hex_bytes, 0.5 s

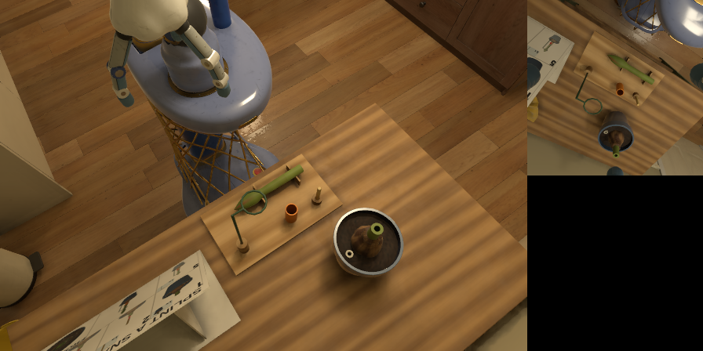R -144 367 345, 0 100 0, 82 0 57, 135, tips 0 -76 147, 66 38 147, -66 38 147. Base. Camera 843, -5 90 44, 100 5 0

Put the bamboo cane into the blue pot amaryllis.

6CB9BD8678068079424AC80088480474C79D8048B479C804800800800
